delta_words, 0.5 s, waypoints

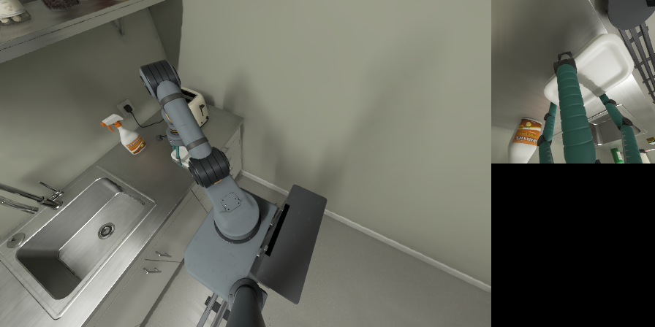R -360 771 546, -17 99 -3, 85 13 -51, 114. Base. Camera 847, 0 84 54, 100 0 0

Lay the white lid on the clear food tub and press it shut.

R left 8 down 6 away 3 tipaway 0 close 12 B500501500
